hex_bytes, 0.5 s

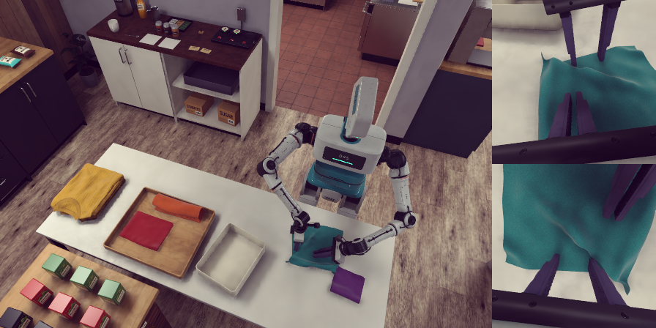R 265 1708 853, 0 100 0, -15 -1 -99, 58. L 361 1703 786, -70 70 16, 22 0 98, 10. Base. Camera 1721, 0 77 64, 100 1 0

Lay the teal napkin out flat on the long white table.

7E57107FE81C8139748C87EF8317EE7B87EC84BEC1800800800
